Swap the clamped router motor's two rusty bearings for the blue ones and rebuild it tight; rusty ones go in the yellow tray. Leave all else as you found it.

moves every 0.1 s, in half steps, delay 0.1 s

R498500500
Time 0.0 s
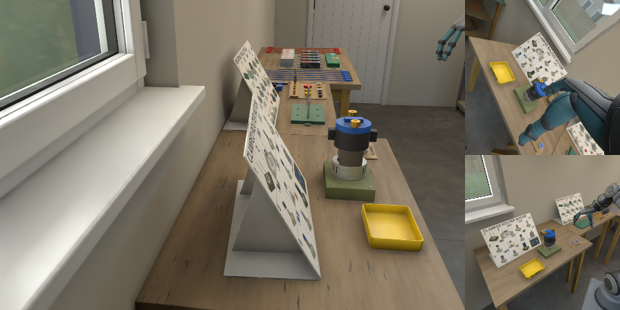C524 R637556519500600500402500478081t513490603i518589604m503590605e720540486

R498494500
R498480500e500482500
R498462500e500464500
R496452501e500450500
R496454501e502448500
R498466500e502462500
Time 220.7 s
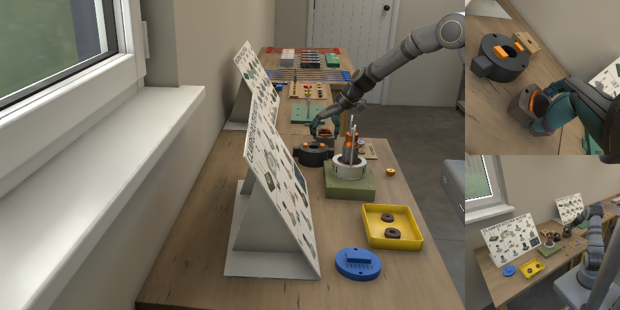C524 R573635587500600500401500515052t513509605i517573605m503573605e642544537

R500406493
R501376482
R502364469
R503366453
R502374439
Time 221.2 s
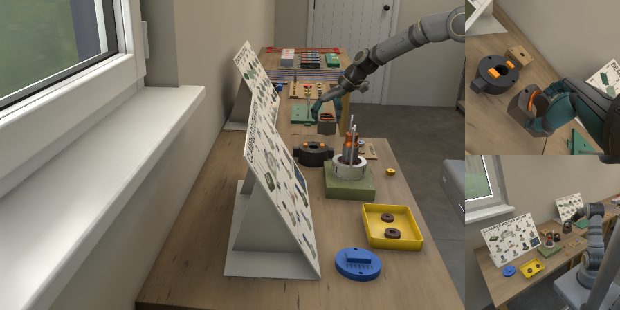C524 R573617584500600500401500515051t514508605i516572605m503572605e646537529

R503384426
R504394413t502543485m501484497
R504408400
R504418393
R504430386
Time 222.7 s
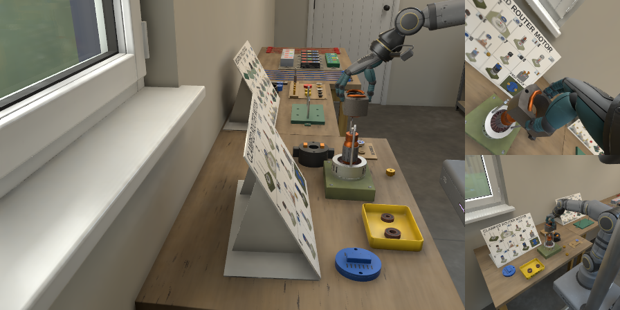C524 R575584520501600500401500516051t513508605i516572605m503572605e676527497

R500512500
hold
Rt505543486i498471494m499482496
hold
hold
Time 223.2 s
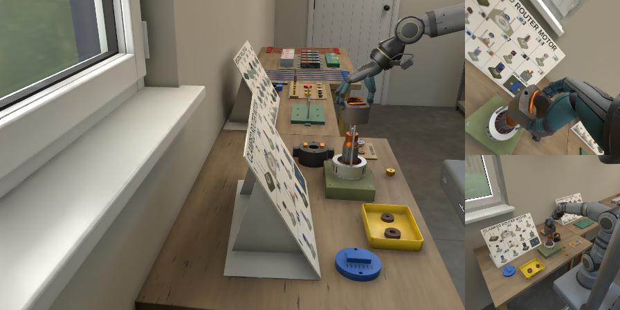C524 R575588519500600500401500516051t510508605i519572605m504573606e676527497

Rt507543486
hold
hold
R499492498500506500500
R499494498500510500500
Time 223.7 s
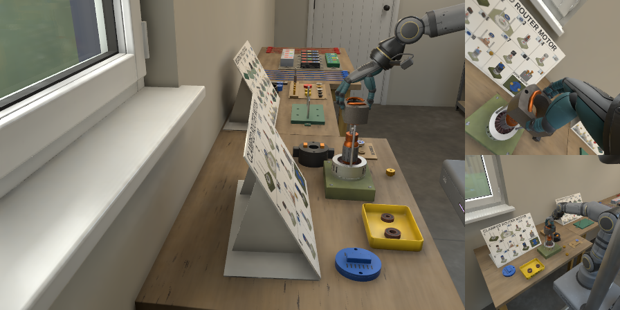C524 R575588519500600500401500516052t512508605i518572605m503573606e676527497

R499498498500510500500
R500502500
R500504500
R500504500
R500506500
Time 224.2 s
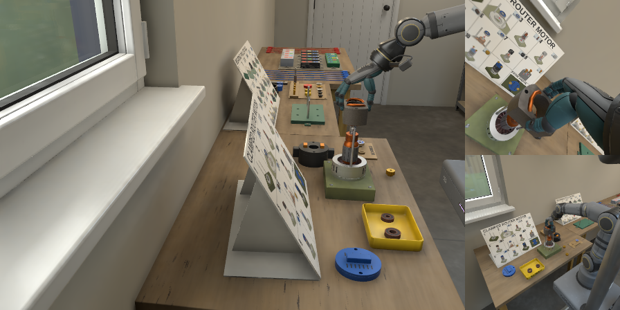C524 R575588518500600500402500521052t512508605i518572605m503573606e676527497

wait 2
R500498500
R500492500
R500488500
R500484500
hold
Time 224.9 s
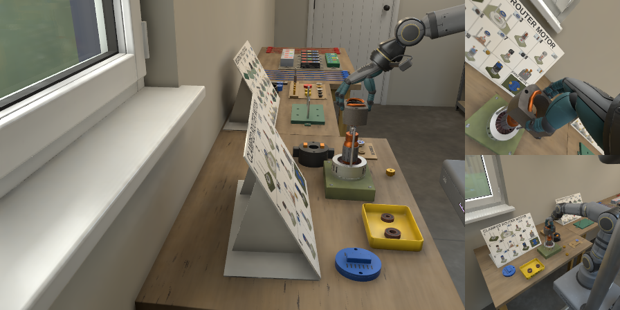C524 R575588518500600500402500521051t513508605i518572605m503572605e676527497

R500486503
hold
hold
hold
R501492502500498500500
R500494503500494500500
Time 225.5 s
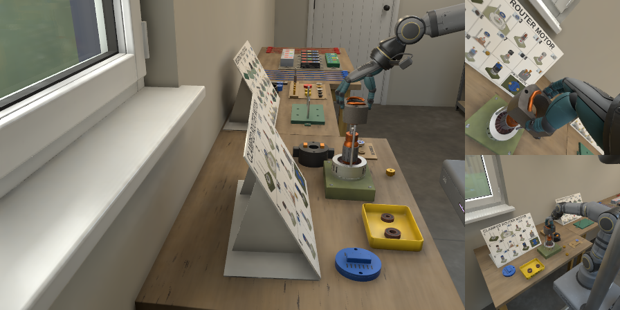C524 R575587518500600500402500521051t513508605i518572605m503572605e676527497

R500496503500492500500
R498496504500492500500
R500498503500494500500
R500502503
R501504502
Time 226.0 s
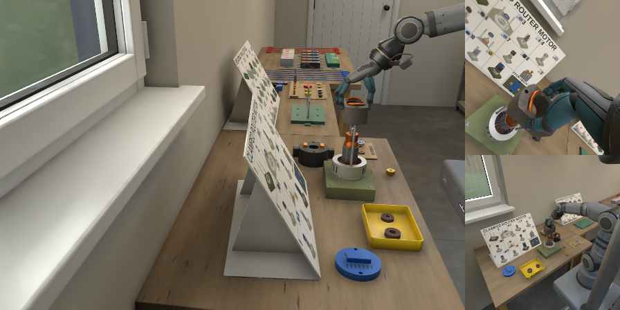C524 R575588519500600500401500517051t513508605i518572605m503572605e676527497

R501504502
R501502502
hold
hold
R500492500
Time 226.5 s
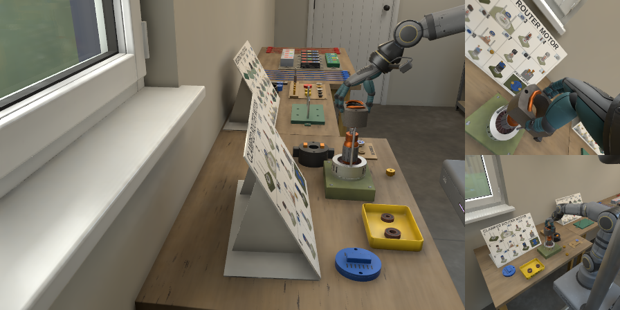C524 R575590519500600500401500516051t513508605i518572605m503572605e675527498

hold
R500496500
R501514502
R501534502
R500554503
R500566500
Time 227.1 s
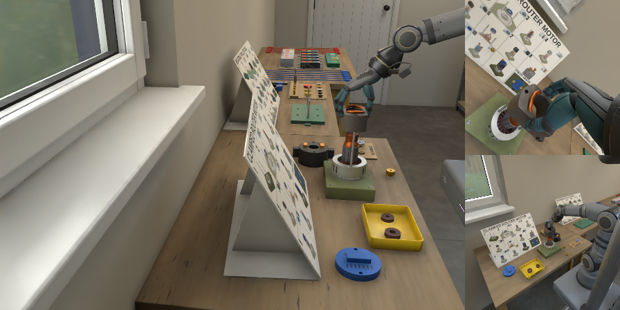C524 R575594519500600500401500516051t513508605i518572605m503572605e675527498

R500572500
R500574500
R501570502
R501564502
R501550502
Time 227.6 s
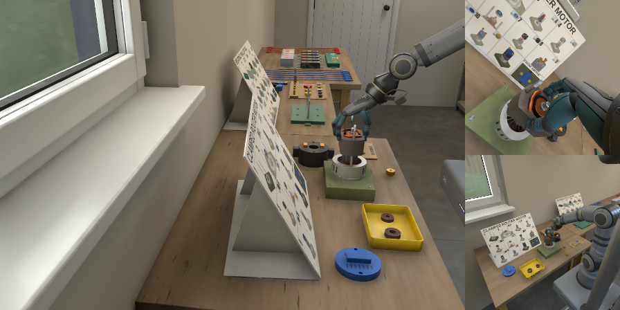C524 R575611519500600500401500516051t513508605i518572605m503572605e669527501

R501532502
R501514502
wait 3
R500500500t501523496i499485498m501491498
R500498500t500499500i500499500m500499500
Ri500501500m500501500
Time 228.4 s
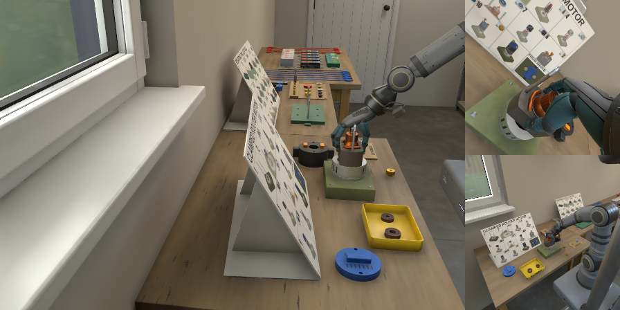C524 R575617519500600500401500516052t513508605i518572605m503572605e665527503

R500492500t500499500i500501500m500501500
R501478502t500499500i500502500m500502500
R501462502t500498500i500502500m500503500
R501450502t500492499i500508500m500508500
R500448500t500489499i500510500m500512500
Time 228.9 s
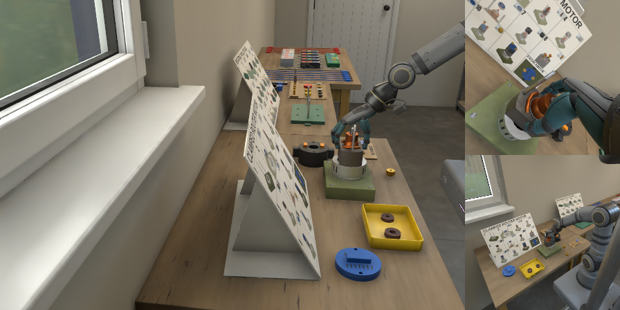C524 R575614519500600500401500516059t513504605i517575605m503576606e666527502

R498462501t500493500i500508500m500508500
R498480501t500498500i500502500m500502500
R498494501500500500500i500498500m500497499
Ri500497500m500496500
Rt500501500i500498500
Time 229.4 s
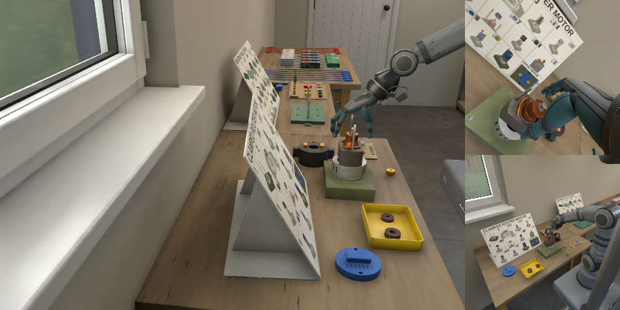C524 R575607519500600500401500516075t513496604i517584606m503584605e670527500

Rm500499500
hold
hold
R500502503
hold
hold
R498500501
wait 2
R501482504500502500500t500507500i500496500m500494500
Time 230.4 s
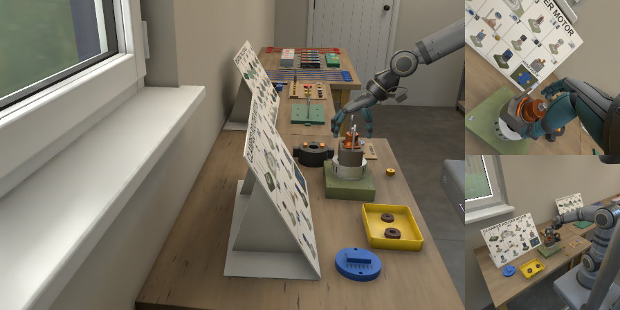C524 R575607519500600500401500516072t513497604i517582606m503582605e670527500

R503468510500504500500t500512500i500490500m500489500
R511464532500508500500t500513500i500490500m500488500
R521472559500512500500t500505500i500490500m500495500
R532490588500514500500t500505500i500497500m500495500
R541508607500514500500i500497500
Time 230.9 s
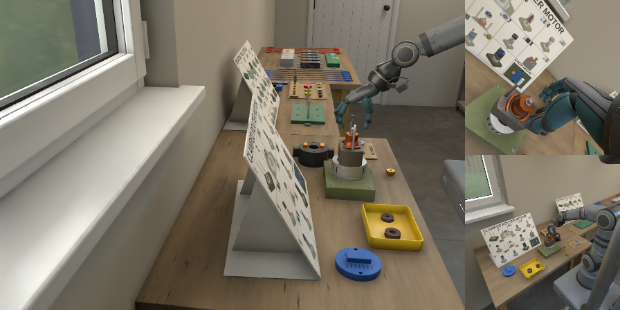C524 R577602525500600500402500521048t513509604i517569606m503570605e672527499

R546524617500512500500t500505500m500498500
R547536619500512500500t501516498i500489499m500495499
R547542619502512499500t500501500i500499500m500499500
R546548617502510499500t500496500i500501500
R545552616502510499500
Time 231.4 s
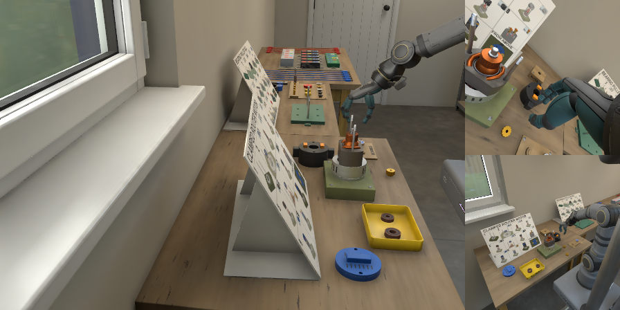C524 R587608550500600499405500530035t513518604i517564606m503566605e671527503

R545556616502510499500
R544560614502512499500
R543564610502512499500
R540568602500512500500
R536572590501512502500
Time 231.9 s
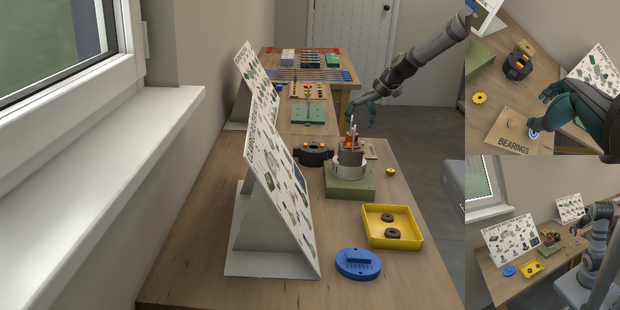C524 R597621574500600499407501538042t513512604i517566606m503567605e659528513

R526566566501512502500
R515556538503510500500
R505534516502506499500
hold
R500504500
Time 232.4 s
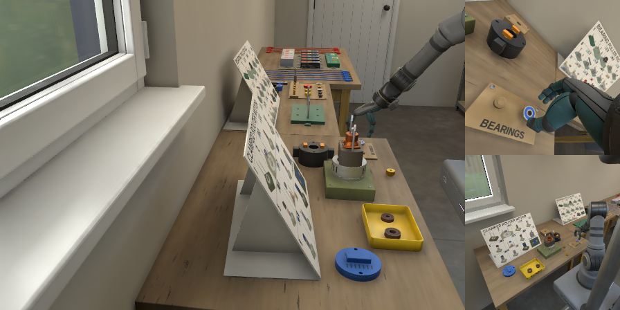C524 R601633585500600500410500544042t513512604i517566606m503567605e650533523

hold
hold
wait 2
R500514500
R503528498e499508518
R503540498
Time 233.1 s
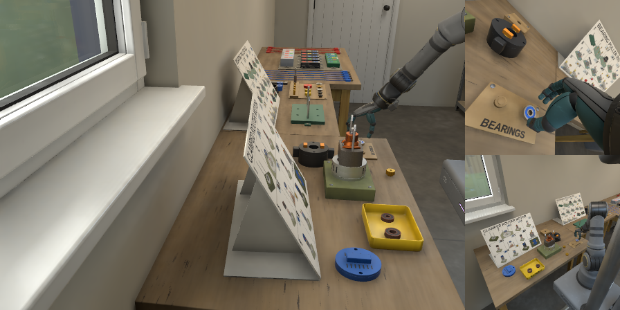C524 R601634585500600500410500544042t513512604i517566606m503567605e650534524

R502540499
R500528500
hold
hold
hold
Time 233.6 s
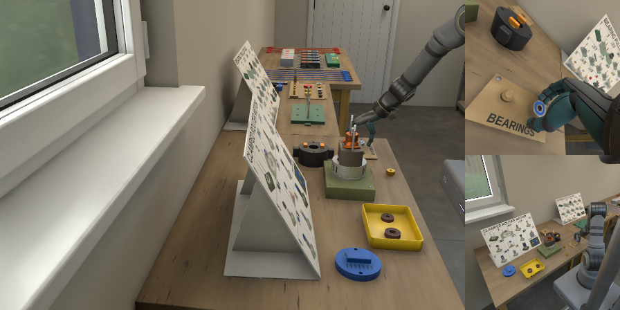C524 R602640585500600500410500544042t513512604i517566606m503567605e649536528

hold
Rt500505500i500495500m500495500
hold
Rt500505500i500494500m500495500
Rt500504500i500494500m500495500
Rt500503500i500494500m500495500
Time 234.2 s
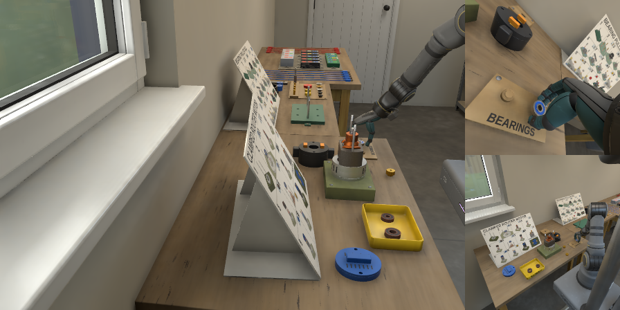C524 R602640585500600500410500544031t513517604i517561606m503561605e649536528

Rt500503500i500494500m500495500
Rt500504500i500499499m500495500
Rt499500500i500497499m500499500
Rt500506499i500493498m500498499
Rt501511497i500489497m500497498
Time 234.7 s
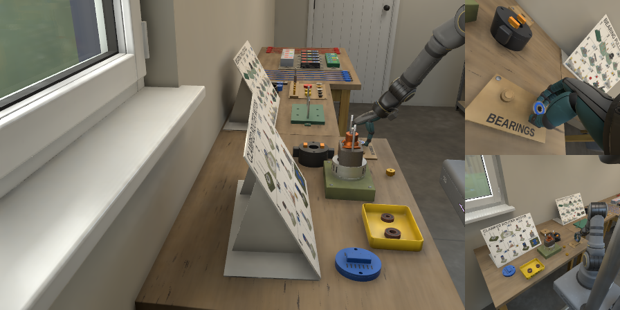C524 R602640585500600500410500544026t513519605i517558605m503557606e649536528

R500496500t501512497m500496498
R500488500t501512497
R500480500m501496499
R500474500i499490498
R498460497t501512497
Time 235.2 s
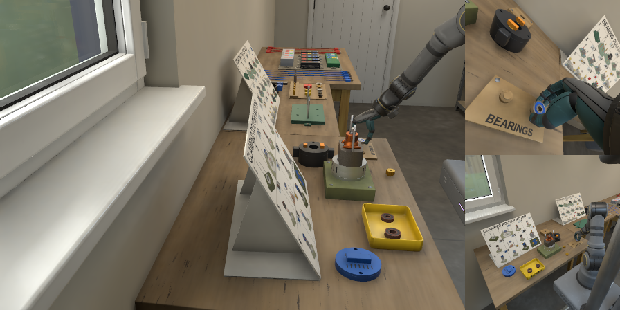C524 R602639585500600500410500544023t513521604i518556605m503557605e649535527

R494438492500496500500t501513497
R491416477500492500500
R482402459500490500500i500489497
R475398439500488500500t501514496m500495498
R468402422500488500500t501515496
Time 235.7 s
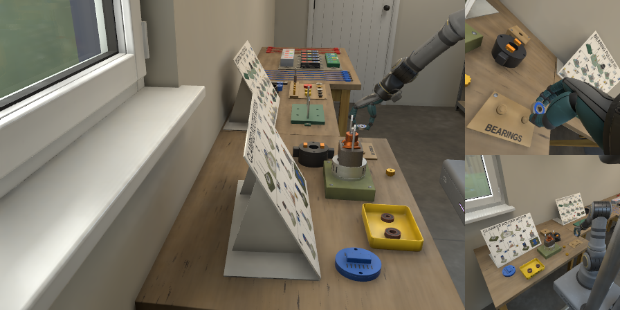C524 R600623580500600500409500540023t513520604i518556606m504556605e655530519

R464408410500490500500
R460416405500490500500
R460424401499490498500
R457430397499490498500
R455436394497492500500
